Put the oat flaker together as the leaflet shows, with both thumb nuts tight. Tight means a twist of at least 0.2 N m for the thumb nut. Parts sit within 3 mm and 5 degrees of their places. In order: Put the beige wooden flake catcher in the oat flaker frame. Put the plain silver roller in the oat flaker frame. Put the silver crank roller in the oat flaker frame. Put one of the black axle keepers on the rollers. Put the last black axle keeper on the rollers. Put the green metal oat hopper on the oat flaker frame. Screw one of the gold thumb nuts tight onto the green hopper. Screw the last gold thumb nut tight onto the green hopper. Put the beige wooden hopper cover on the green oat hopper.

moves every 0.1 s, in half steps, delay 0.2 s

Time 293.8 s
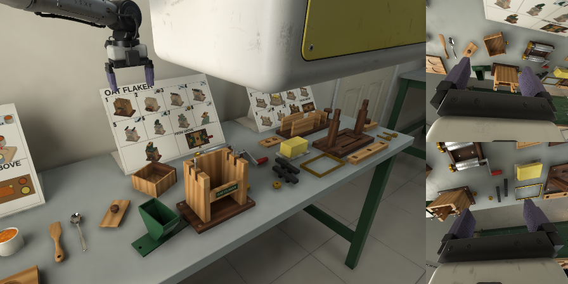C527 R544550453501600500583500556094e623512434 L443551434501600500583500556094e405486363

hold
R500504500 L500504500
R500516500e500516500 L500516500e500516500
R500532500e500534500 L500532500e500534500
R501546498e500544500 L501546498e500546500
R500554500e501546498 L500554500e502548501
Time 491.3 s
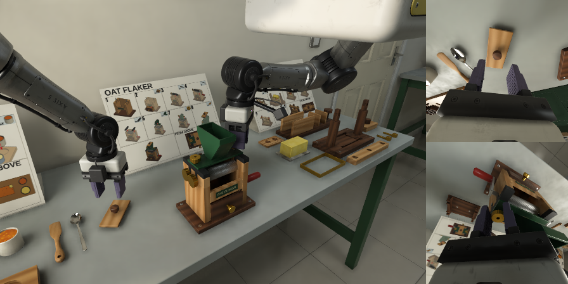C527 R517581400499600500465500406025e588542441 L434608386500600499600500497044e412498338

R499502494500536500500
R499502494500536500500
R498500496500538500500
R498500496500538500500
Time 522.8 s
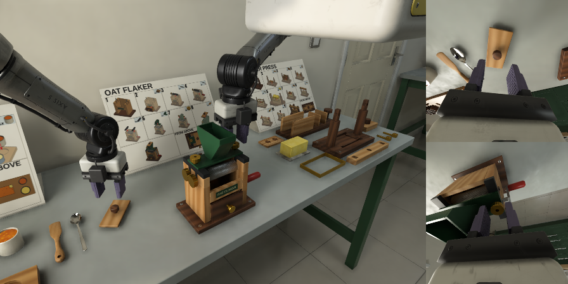C527 R515579402500600500579500561032e558500463 L434608386500600499600500497044e412498338

R500500500498396499500
R499498497498396499500
R500500500500396500500e474470492
R500500500500402500500e482480495
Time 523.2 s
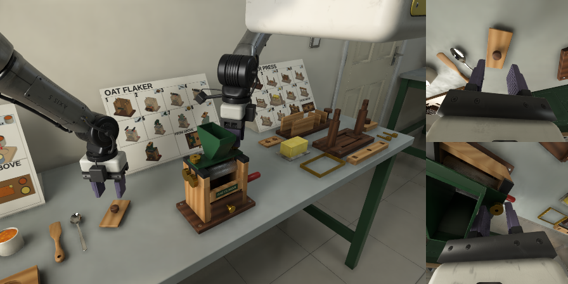C527 R515579402501600500513500599032e550490462 L434608386500600499600500497044e412498338

R500500500500422500500
R500500500500446500500
R499498502500474500500
R502502501
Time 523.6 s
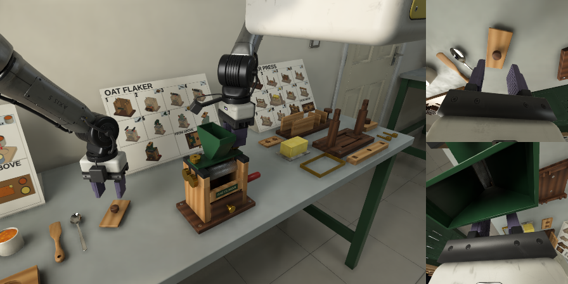C527 R515579402500600500450500587032e545485460 L434608386500600499600500497044e412498338

R500506500500500500500
R500510500
R500512500
R500510500
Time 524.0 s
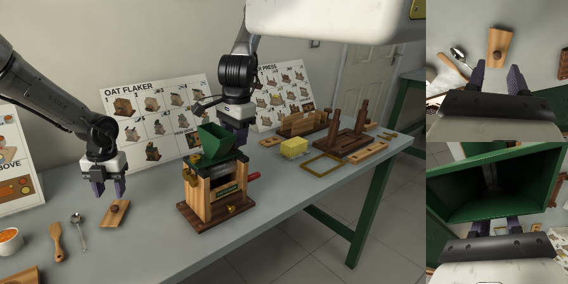C527 R515580402500600500444500583032e545486460 L434608386500600499600500497044e412498338

R500506500
hold
hold
R500500500500500500497
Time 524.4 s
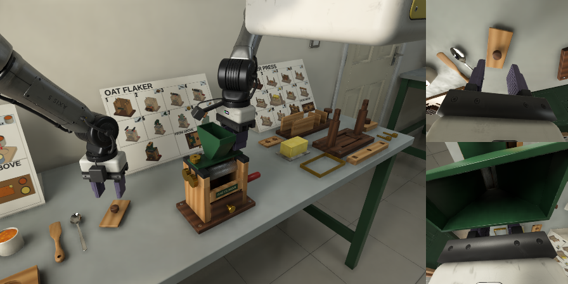C527 R515582402500600500444500583032e545487460 L434608386500600499600500497044e412499338

hold
hold
R500500500500500500497
hold
R500500500500500500497
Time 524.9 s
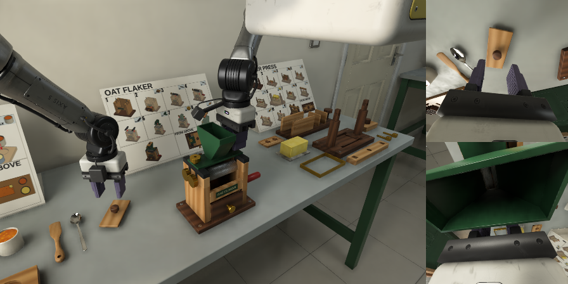C527 R515582402500600500444500583026e545487460 L434608386500600499600500497044e412499338

hold
R500500500500500500497
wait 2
R500500500500506500497
R500500500500522500500
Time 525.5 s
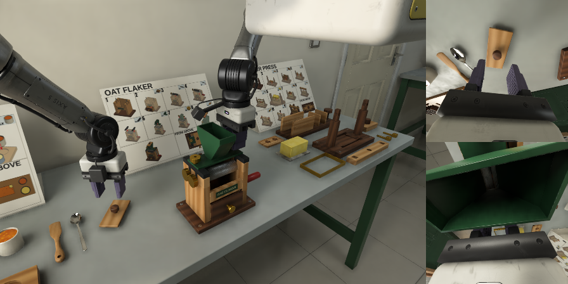C527 R515582402500600500444500583025e545487460 L434608386500600499600500497044e412499338

R500500500500542500500
R500502500500566500500
R500502500500582500500
R500502500500590500500
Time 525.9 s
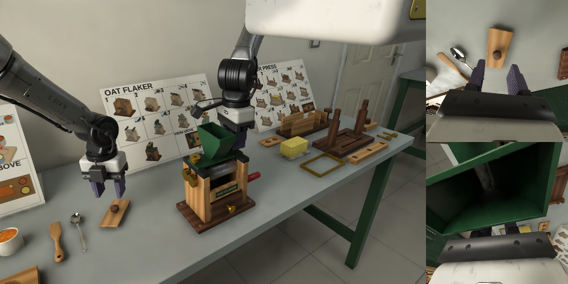C527 R515582402500600500464500593025e549491461 L434608385500600499600500497044e412498338

R500502500500590500500
R500502500500590500500
R500500500500590500500
R500500500500588500500
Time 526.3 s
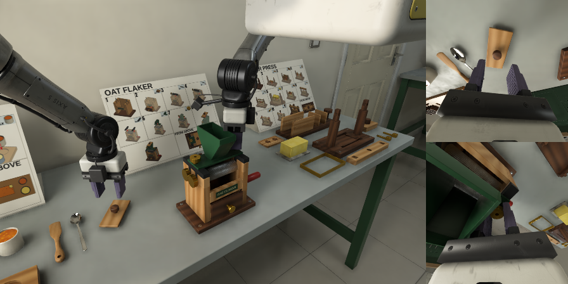C527 R515582402501600500530499596025e557501462 L434608386500600499600500497044e412498338

R500500500500588500500
R500502500500590500500
R500502500499590502500
R500502500499590502500
